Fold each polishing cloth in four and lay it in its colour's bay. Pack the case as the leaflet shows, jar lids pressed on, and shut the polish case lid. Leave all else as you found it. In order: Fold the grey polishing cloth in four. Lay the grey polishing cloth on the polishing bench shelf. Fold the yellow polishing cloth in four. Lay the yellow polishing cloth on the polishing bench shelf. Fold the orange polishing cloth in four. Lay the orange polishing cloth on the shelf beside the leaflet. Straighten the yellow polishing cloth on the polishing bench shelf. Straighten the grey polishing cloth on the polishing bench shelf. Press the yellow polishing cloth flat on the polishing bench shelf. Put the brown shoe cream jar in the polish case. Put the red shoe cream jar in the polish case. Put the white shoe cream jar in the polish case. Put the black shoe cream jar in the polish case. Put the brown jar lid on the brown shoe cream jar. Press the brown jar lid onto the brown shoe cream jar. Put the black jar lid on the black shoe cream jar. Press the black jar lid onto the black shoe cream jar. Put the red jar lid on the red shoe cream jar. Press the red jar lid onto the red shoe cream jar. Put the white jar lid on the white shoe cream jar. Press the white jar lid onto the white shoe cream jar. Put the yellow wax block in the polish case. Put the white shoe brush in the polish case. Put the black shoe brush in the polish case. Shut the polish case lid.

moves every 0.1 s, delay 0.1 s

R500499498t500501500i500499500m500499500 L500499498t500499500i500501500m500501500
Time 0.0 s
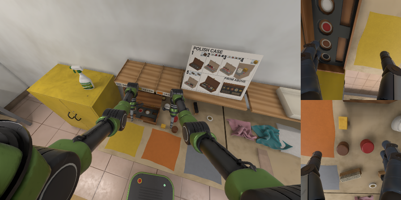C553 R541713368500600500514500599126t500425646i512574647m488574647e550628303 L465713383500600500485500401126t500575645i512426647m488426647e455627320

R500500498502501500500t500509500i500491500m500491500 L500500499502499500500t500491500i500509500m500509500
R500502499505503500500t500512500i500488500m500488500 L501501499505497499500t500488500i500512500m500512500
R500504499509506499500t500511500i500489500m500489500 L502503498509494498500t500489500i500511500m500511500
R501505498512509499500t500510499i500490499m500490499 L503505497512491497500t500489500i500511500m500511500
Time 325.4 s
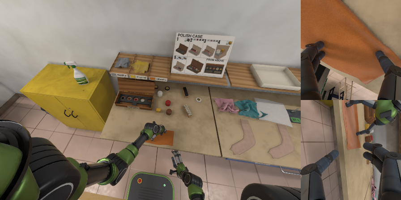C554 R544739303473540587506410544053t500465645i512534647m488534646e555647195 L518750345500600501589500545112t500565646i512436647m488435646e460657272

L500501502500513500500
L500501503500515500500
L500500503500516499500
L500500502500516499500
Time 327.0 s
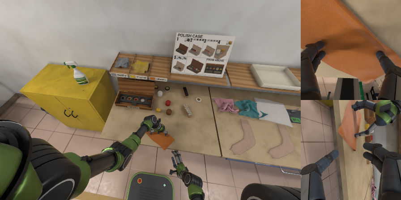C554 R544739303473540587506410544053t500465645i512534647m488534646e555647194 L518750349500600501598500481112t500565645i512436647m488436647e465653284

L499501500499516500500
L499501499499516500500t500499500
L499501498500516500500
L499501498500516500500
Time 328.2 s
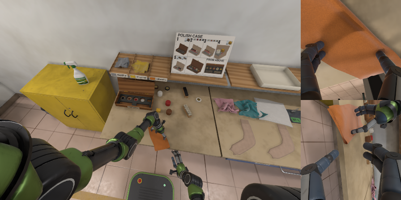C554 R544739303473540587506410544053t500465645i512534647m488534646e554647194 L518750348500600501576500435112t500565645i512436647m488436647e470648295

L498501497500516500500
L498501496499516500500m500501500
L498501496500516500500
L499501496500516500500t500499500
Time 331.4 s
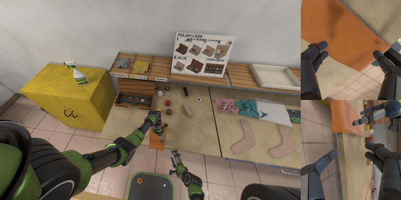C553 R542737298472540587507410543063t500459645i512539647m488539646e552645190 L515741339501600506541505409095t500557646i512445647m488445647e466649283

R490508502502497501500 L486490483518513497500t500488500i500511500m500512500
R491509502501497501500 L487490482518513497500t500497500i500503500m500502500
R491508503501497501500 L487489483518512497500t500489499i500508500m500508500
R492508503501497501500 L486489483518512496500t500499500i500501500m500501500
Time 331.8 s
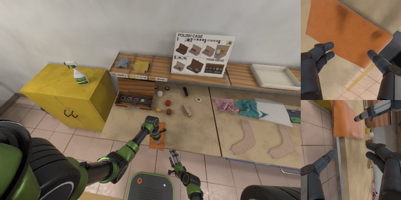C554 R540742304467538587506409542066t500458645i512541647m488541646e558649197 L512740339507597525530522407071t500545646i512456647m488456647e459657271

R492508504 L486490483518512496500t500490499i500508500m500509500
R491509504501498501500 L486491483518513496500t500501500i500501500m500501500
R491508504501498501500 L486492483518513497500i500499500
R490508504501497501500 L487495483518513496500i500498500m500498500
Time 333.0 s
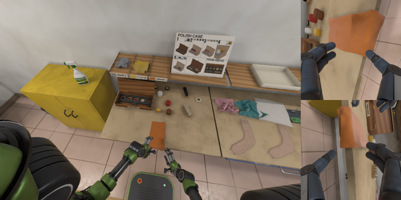C554 R532750308460534585506408540066t500458645i512541647m488541646e563653208 L502739323539566565500570429065t500542645i512459647m488459647e435656234

R493509505500498500500 L490513483517513494500
R493509505500498501500 L492517485517512495500
R493509507 L496522488516511495500
R493509507 L501529491514510495500
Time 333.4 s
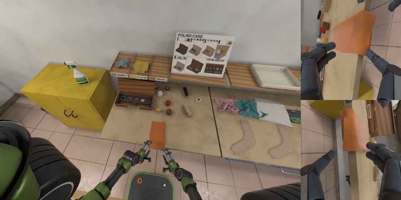C554 R529753310458534584505408539066t500458645i512541647m488541646e564655212 L499743318552550569496583444065t500542645i512459647m488459647e432654228

R494508507499499500500 L506533495512509496500
R495507506 L507533498509507497500
R497506504 L508529501507505498500
L505519501
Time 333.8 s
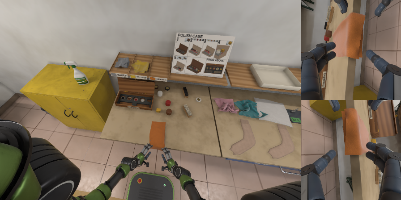C554 R527756312457534584505408540066t500458645i512541647m488541646e564656217 L501752316562537569495590457065t500542645i512459647m488459647e436655232

hold
hold
R499500499 L500501500
hold
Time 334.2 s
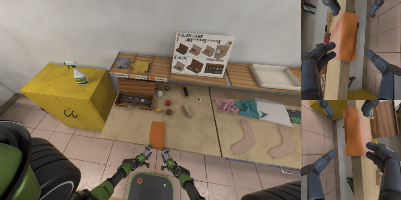C554 R527757312457534584505409540066t500458645i512541647m488541646e563656218 L502757316564534569495592460065t500542645i512459647m488459647e438657236

hold
R500500502 L500500502
R500500505 L501499504
R500499508 L501499506
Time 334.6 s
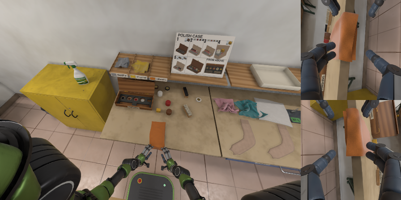C554 R527757313457534583505409540066t500458645i512541647m488541646e564656218 L502757317564534569494592460065t500542645i512459647m488459647e438657237

R500499510 L502500508
R500499512 L502500510
R500500512 L502500510
R500500512 L502500511
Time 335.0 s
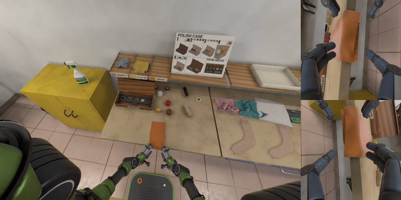C554 R527757316457534583505409540066t500458645i512541647m488541646e563657220 L502757319564534569494592460065t500542645i512459647m488459647e440657238

R500500511 L502500511
R500500511 L502500511
R500500511 L502500510
R500500511 L502500510
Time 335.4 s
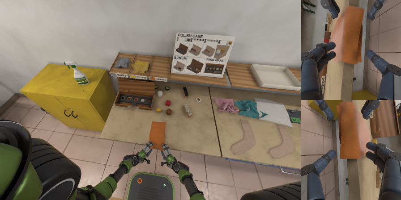C554 R526757319457534583505409540066t500458645i512541647m488541646e562657223 L503757323564534569494592460065t500542645i512459647m488459647e441658240

R500499510 L503499510
R500497507 L502496508
R500495504 L501494503
R500493500 L500492499
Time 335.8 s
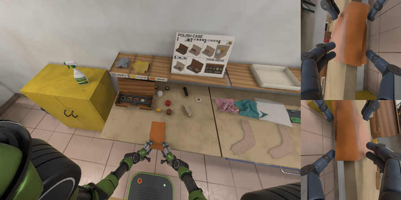C554 R526757323457534583505409540066t500458645i512541647m488541646e561658225 L504757326564534569495592460065t500542645i512459647m488459647e443658242

R500491497 L500491496
R500489495 L499490495
R500489494 L499489495
R499489494 L499489495
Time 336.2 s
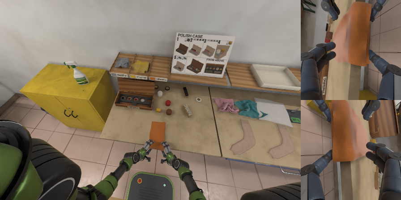C554 R526754323457534583505409540066t500458645i512541647m488541646e562658223 L504754325564534569494591460065t500542645i512459647m488459647e442658240

R499489496 L500489496
R499489496 L500489497
R500488496 L499489496
R500487498 L499488497
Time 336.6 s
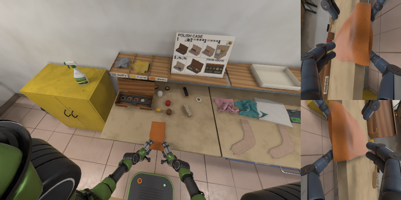C554 R526751321457534583505409540066t500458645i512541647m488541646e562657219 L504751324564534569494591460065t500542645i512459647m488459647e440657237

R500488498 L500488499
R499490499 L500490499
R499492500 L500492499
R499495500
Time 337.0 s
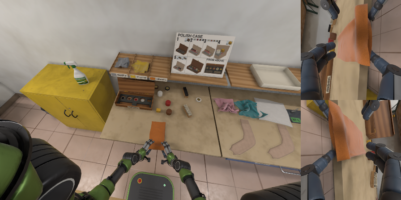C554 R526747321457534583505409540066t500458645i512541647m488541646e563656216 L503747324564534569494591460065t500542645i512459647m488459647e438656234

R500497500
hold
hold
hold
R499501498
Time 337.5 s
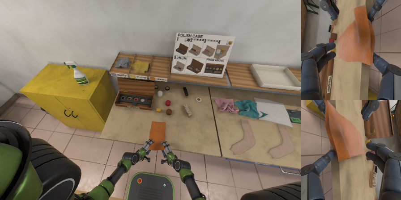C554 R526746321457534583505409540066t500458645i512541647m488541646e563656216 L503746324564534569494591460065t500542645i512459647m488459647e438656233

R498503496
R497506494
R498509493
R498511495
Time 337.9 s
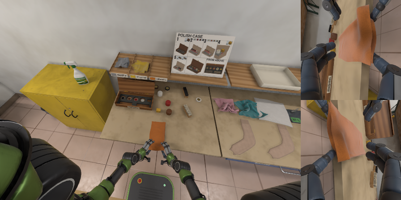C554 R526747319457534583505409540066t500458645i512541647m488541646e564656216 L503746324564534569494591460065t500542645i512459647m488459647e438656233

R499512498
R499513500
R500513501
R501511503
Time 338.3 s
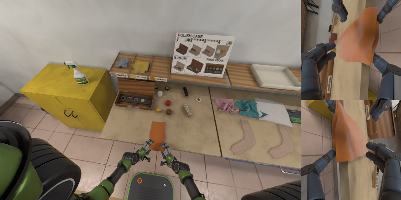C554 R525751319457534584505408540066t500458645i512541647m488541646e564656218 L503746324564534569494591460065t500542645i512459647m488459647e438656233

R501507506
R501503509
R501499510
R502495507
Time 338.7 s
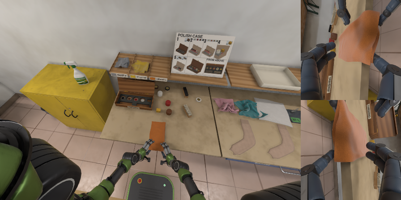C554 R525753321457534584505408540066t500458645i512541647m488541646e563657221 L503746324564534569494591460065t500542645i512459647m488459647e438656233

R501491504
R501488501
R500487499
R500486498
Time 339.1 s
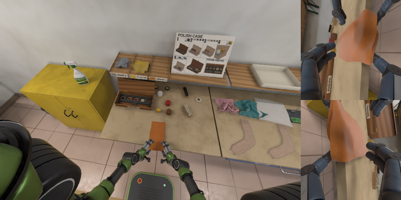C554 R526750322457534583505409540066t500458645i512541647m488541646e562657221 L503746324564534569494591460065t500542645i512459647m488459647e438656233

R499487497
R499489497
R500492497
R500495498
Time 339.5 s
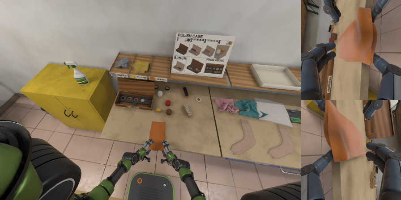C554 R526747322457534583505409540066t500458645i512541647m488541646e563656218 L503746324564534569494591460065t500542645i512459647m488459647e438656233

hold
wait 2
R500500499t500504500i500496500m500496500 Lt500496500i500504500m500504500
R500501499t500505500i500495500m500495500 L500501499t500495500i500505500m500505500
R499502498t500505500m500495500 L500502499t500495500i500505500
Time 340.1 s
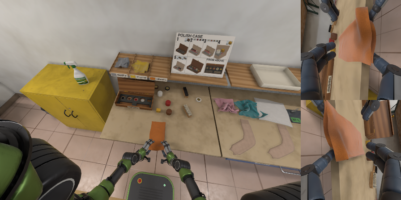C554 R526746321457534583505409540065t500458645i512541647m488540646e563656216 L503746324564534569494591460065t500541645i512460647m488459647e438656233

R499502498t500505500i500495500m500495500 L500502499t500495500i500505500m500505500
R499502499t500505500i500495500m500495500 L500502499t500495500i500505500m500505500
R500502499t500505500i500495500m500495500 L500503499t500495500i500505500m500505500
R500503499t500505500i500495500m500495500 Lt500495500i500505500m500505500
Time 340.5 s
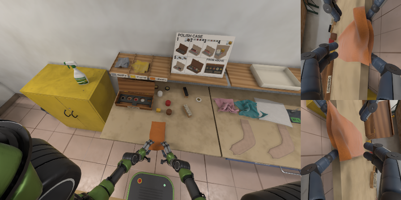C554 R526746321457534583505409540053t500465645i512535647m488534646e563656217 L503747323564534569495592460053t500535645i512466647m488465647e438656234

R500503499t500505500i500495500m500495500 L500502499t500495500i500505500m500505500
R500503499t500505500i500495500m500495500 L500502499t500495500i500505500m500505500
Rt500505500i500495500m500495500 L500503498t500495500i500505500m500505500
R499503498t500505500i500495500m500495500 Lt500495500i500505500m500505500
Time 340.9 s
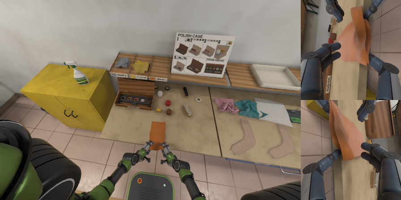C554 R526747321457534584505409540042t500470645i512529647m488529647e563656217 L503748323564534569495591460041t500530645i512471647m488471647e438656234

R499503498t500505500i500495500m500495500 L500503498t500495500i500505500m500505500
R500503498t500505500i500495500m500495500 L500503499t500495500i500505500m500505500
R500503499t500505500i500495500m500495500 L500503499t500495500i500505500m500505500
R500502499t500505500i500495500m500495500 L500502499t500495500i500505500m500505500
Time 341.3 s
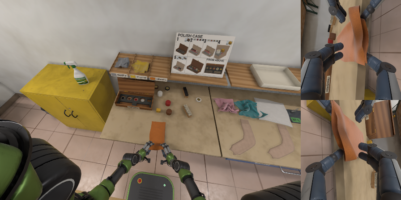C554 R525748320457534584505409540030t500476645i512524647m488523646e563656217 L503749323564534569495592460030t500524645i512477647m488476647e438656234

R500502499t500505500i500495500m500495500 Lt500495500i500505500m500505500
Rt500505500i500495500m500495500 Lt500495500i500505500m500505500
Rt500505500i500495500m500495500 Lt500495500i500505500m500505500
Rt500506500i500495500m500495500 Lt500495500i500505500m500505500
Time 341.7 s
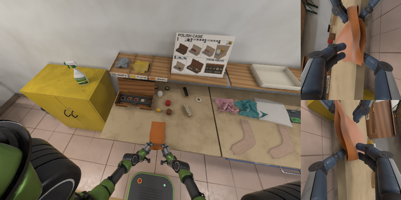C554 R525749320457534583505409540020t500481646i512518647m488518646e563656218 L503749323564534569494592460019t500518645i512482647m488482647e438656235

Rt500506500i500495500m500495500 L500500500t500495500i500505500m500506500
Rt500507499i500495500m500495500 L500500500t500495500i500505500m500506500
Rt500507499i500494500m500495500 Lt500494500i500505500m500506500
Rt500508499i500494500m500495500 Lt500494500i500505500m500506500
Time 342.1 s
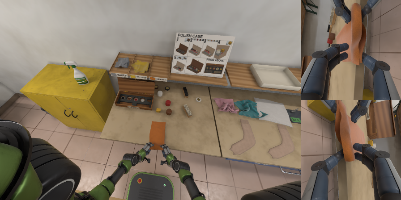C554 R526749320457535583505409541011t500484647i512513647m488512647e563656218 L503749323564534569494591460009t500514646i512488647m488488647e438656235

Ri500494500m500495500 Lt500493499i500505500m500506500
Rt500508499i500494500m500495500 Lt500492499i500506500m500506500
Rt500508499i500494500m500495500 Lt500492499i500506500m500506500
Rt500509499i500494500m500495500 Lt500493499i500506499m500506499
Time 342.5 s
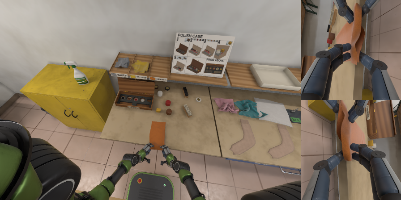C554 R526750320457535583505409541002t500487647i512506647m488507647e563656218 L503749323564534569494591460000t500509646i512493647m488494647e438656235

Rt500510498m500495500 Lt500496498i500503498m500504498
Rt500511498i500496499 Lt500491496i500507497m500508497
Rt500510496i500494497m500495498 Lt500487494i500510496m500510495
Rt500514494i500491496m500492496 Lt500486494i500511496m500511495
Rt500518491i500488494m500488494 Lm500511495
Rt500518492i500489495
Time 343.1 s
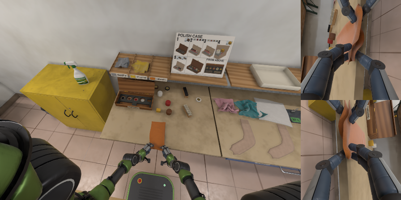C554 R526750319457535583505409541000t500488648i512503648m488505648e563656218 L503749323564534569494592460000t500508647i512495648m488496648e438656235

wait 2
R500493505 L500495501
R500487506 L499490502499500500500
R501480507500500501500 L500484503
R501477504498500500500t500516494i500490496m500489496 L500479503498499501500
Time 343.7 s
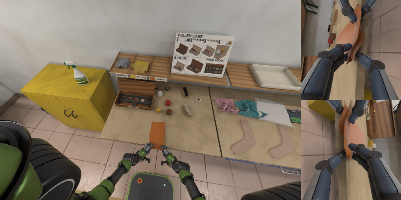C554 R526748320457534583505409540000t500489648i512503648m488505648e563656217 L503748323564534569495591460000t500507647i512494648m488496648e438656234

R501475503t500513495i500493497m500492497 L501476503498499501500
R501475503498501500500t500511495 L500475502498499501500
R501478502 L500478502
R501483502 L500483502499500500500
